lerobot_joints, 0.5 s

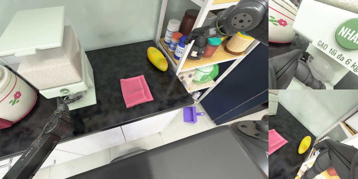R joints 42 92 -26 125 79 -71 36, 437 -366 282, 0 0 -100, 100 0 0, 81, tips 13 -10 103, 18 89 104, 3 90 105, -11 90 102, -24 88 86. L joints -1 43 -31 115 -30 -38 149, 520 199 65, 70 -63 -34, -67 -74 0, 77, tips 13 6 104, 18 -84 105, 3 -83 106, -10 -79 102, -23 -78 91. Torso joints 729. Camera 120 -22 578, 54 -16 -83, -28 -96 0
{"right_j1.pos": 41.8, "right_j2.pos": 92.3, "right_j3.pos": -26.5, "right_j4.pos": 125.3, "right_j5.pos": 79.1, "right_j6.pos": -71.1, "right_j7.pos": 36.5, "right_grip.pos": 100, "right_thumb_x.pos": 12.5, "right_thumb_y.pos": -10.3, "right_thumb_z.pos": 103.3, "right_index_x.pos": 17.8, "right_index_y.pos": 89.0, "right_index_z.pos": 104.3, "right_middle_x.pos": 3.3, "right_middle_y.pos": 89.6, "right_middle_z.pos": 105.3, "right_ring_x.pos": -10.6, "right_ring_y.pos": 89.9, "right_ring_z.pos": 102.2, "right_little_x.pos": -23.7, "right_little_y.pos": 87.8, "right_little_z.pos": 85.8, "left_j1.pos": -1.1, "left_j2.pos": 43.3, "left_j3.pos": -30.6, "left_j4.pos": 114.8, "left_j5.pos": -30.2, "left_j6.pos": -37.6, "left_j7.pos": 148.9, "left_grip.pos": 96, "left_thumb_x.pos": 13.2, "left_thumb_y.pos": 6.2, "left_thumb_z.pos": 104.1, "left_index_x.pos": 18.1, "left_index_y.pos": -84.4, "left_index_z.pos": 105.0, "left_middle_x.pos": 3.4, "left_middle_y.pos": -82.8, "left_middle_z.pos": 105.8, "left_ring_x.pos": -10.4, "left_ring_y.pos": -79.1, "left_ring_z.pos": 102.2, "left_little_x.pos": -23.1, "left_little_y.pos": -78.2, "left_little_z.pos": 90.6, "t1.pos": 729.1}

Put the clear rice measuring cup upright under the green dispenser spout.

{"right_j1.pos": 41.8, "right_j2.pos": 92.3, "right_j3.pos": -26.4, "right_j4.pos": 125.3, "right_j5.pos": 79.1, "right_j6.pos": -71.1, "right_j7.pos": 36.5, "right_grip.pos": 100, "right_thumb_x.pos": 12.5, "right_thumb_y.pos": -10.3, "right_thumb_z.pos": 103.3, "right_index_x.pos": 17.8, "right_index_y.pos": 89.0, "right_index_z.pos": 104.3, "right_middle_x.pos": 3.3, "right_middle_y.pos": 89.6, "right_middle_z.pos": 105.3, "right_ring_x.pos": -10.6, "right_ring_y.pos": 89.9, "right_ring_z.pos": 102.2, "right_little_x.pos": -23.7, "right_little_y.pos": 87.8, "right_little_z.pos": 85.8, "left_j1.pos": -1.1, "left_j2.pos": 43.2, "left_j3.pos": -30.7, "left_j4.pos": 114.8, "left_j5.pos": -30.3, "left_j6.pos": -37.8, "left_j7.pos": 148.9, "left_grip.pos": 100, "left_thumb_x.pos": 13.5, "left_thumb_y.pos": 9.4, "left_thumb_z.pos": 103.8, "left_index_x.pos": 18.1, "left_index_y.pos": -87.5, "left_index_z.pos": 104.8, "left_middle_x.pos": 3.3, "left_middle_y.pos": -86.1, "left_middle_z.pos": 105.8, "left_ring_x.pos": -10.4, "left_ring_y.pos": -82.3, "left_ring_z.pos": 102.2, "left_little_x.pos": -23.2, "left_little_y.pos": -81.3, "left_little_z.pos": 89.3, "t1.pos": 729.0}
